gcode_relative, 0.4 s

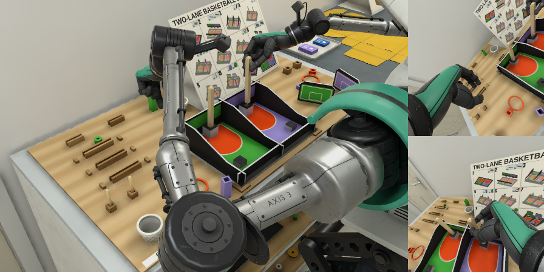R 512 -76 184, -2 76 -65, 100 2 -1, 1, tips 15 36 124, 16 58 125, 7 45 63, -10 43 56, -22 42 51. L 445 279 243, 0 0 -100, -94 34 -1, 24, tips 15 -27 124, 24 -67 125, 6 -66 125, -10 -40 66, -22 -40 59. Base. Camera -109 700 707, 57 -54 -62, -69 -72 0

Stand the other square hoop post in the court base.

T1 G91 G1 X0.4 Y-3.5 Z-0.3 A1.5 B0.0 C0.0 S0.0
T2 G91 G1 X0.0 Y0.0 Z0.0 A0.0 B0.0 C0.0 S24.5
